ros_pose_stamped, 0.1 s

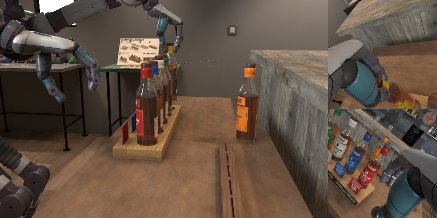R 540 -520 197, 33 8 -94, 91 24 34, 60, tips 21 18 153, 30 98 155, 6 98 155. L 779 -49 273, 1 0 -100, -88 -47 0, 17, tips 21 -38 153, 29 -75 154, 5 -77 154. Camera 765 -1247 335, -1 97 -25, 100 1 0
right_pose: {position: {x: 0.5400, y: -0.5201, z: 0.1971}, orientation: {x: 0.601, y: 0.780, z: 0.135, w: 0.106}}
right_gripper: {position: 0.0599}
right_thumb: {thumb_x: 0.0211, thumb_y: 0.0179, thumb_z: 0.1529}
right_index: {index_x: 0.0298, index_y: 0.0982, index_z: 0.1546}
right_middle: {middle_x: 0.0056, middle_y: 0.0983, middle_z: 0.1548}
left_pose: {position: {x: 0.7789, y: -0.0485, z: 0.2728}, orientation: {x: -0.856, y: 0.517, z: -0.003, w: 0.000}}
left_gripper: {position: 0.0169}
left_thumb: {thumb_x: 0.0214, thumb_y: -0.0385, thumb_z: 0.1527}
left_index: {index_x: 0.0295, index_y: -0.0750, index_z: 0.1543}
left_middle: {middle_x: 0.0054, middle_y: -0.0766, middle_z: 0.1541}

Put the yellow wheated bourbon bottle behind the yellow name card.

right_pose: {position: {x: 0.5395, y: -0.5198, z: 0.1976}, orientation: {x: 0.601, y: 0.780, z: 0.135, w: 0.106}}
right_gripper: {position: 0.0601}
right_thumb: {thumb_x: 0.0212, thumb_y: 0.0175, thumb_z: 0.1530}
right_index: {index_x: 0.0300, index_y: 0.0986, index_z: 0.1546}
left_pose: {position: {x: 0.7734, y: -0.0534, z: 0.2758}, orientation: {x: -0.878, y: 0.479, z: -0.002, w: 0.001}}
left_gripper: {position: 0.0021}
left_thumb: {thumb_x: 0.0239, thumb_y: -0.0704, thumb_z: 0.1407}
left_index: {index_x: 0.0289, index_y: -0.0534, index_z: 0.1455}
left_middle: {middle_x: 0.0064, middle_y: -0.0659, middle_z: 0.1493}
